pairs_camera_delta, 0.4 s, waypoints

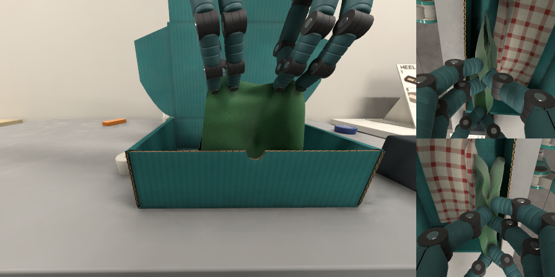R 98 -75 169, -20 93 32, 6 34 -94, 0, tips 0 -2 145, 12 13 144, -12 8 149. L 16 -72 164, 20 92 33, -6 -33 94, 0, tips 0 4 146, 12 -11 146, -12 -6 147. Base. Head 0 19. Camera 151, 0 -95 -33

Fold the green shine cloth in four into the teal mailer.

R: position x=-4 y=+12 z=+24 rotation rx=+3.0 ry=+2.2 rz=+1.3 thumb thumb_x=+0 thumb_y=+11 thumb_z=-5 index index_x=+0 index_y=+0 index_z=+0 middle middle_x=+0 middle_y=-16 middle_z=-7 | L: position x=-5 y=+11 z=+26 rotation rx=+3.5 ry=+2.4 rz=+0.8 thumb thumb_x=+0 thumb_y=-25 thumb_z=-15 index index_x=+0 index_y=+17 index_z=-7 middle middle_x=+0 middle_y=+21 middle_z=-11 | base forward=+0 left=+0 turn_left=+0.0 | head pan=+0.1 tilt=+0.0
